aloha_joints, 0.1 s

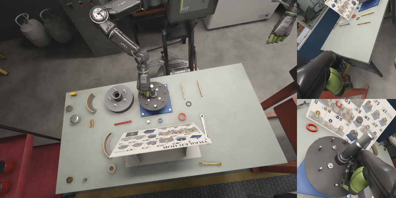R joints 98 71 -122 116 40 -51 80, 468 -335 923, 1 3 -100, 98 -20 1, 3, tips 18 33 106, 18 60 107, 6 43 73, -10 40 65, -21 39 59. L joints -38 64 50 122 94 -76 -28, 321 397 1015, 0 1 -100, -76 64 1, 8, tips 18 -31 106, 18 -63 108, 7 -43 74, -10 -40 66, -22 -39 60. Torso joints 473. Base. Camera 893 -297 1761, -41 -5 -91, 13 99 -11
[-0.663, 1.115, 0.878, 2.130, 1.640, -1.318, -0.492, 0.08, 0.018, -0.031, 0.106, 0.018, -0.063, 0.108, 0.007, -0.043, 0.074, -0.010, -0.040, 0.066, -0.022, -0.039, 0.060, 1.707, 1.240, -2.135, 2.026, 0.705, -0.886, 1.395, 0.03, 0.018, 0.033, 0.106, 0.018, 0.060, 0.107, 0.006, 0.043, 0.073, -0.010, 0.040, 0.065, -0.021, 0.039, 0.059, 0.473, 0.000, 0.000, 0.000]

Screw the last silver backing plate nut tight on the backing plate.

[-0.662, 1.117, 0.878, 2.130, 1.641, -1.318, -0.491, 0.08, 0.018, -0.031, 0.106, 0.018, -0.063, 0.107, 0.007, -0.043, 0.074, -0.010, -0.040, 0.066, -0.021, -0.039, 0.059, 1.676, 1.209, -2.100, 2.038, 0.682, -1.010, 1.566, 0.00, 0.020, 0.052, 0.095, 0.021, 0.044, 0.096, 0.006, 0.043, 0.071, -0.010, 0.040, 0.062, -0.021, 0.039, 0.056, 0.473, 0.000, 0.000, 0.000]
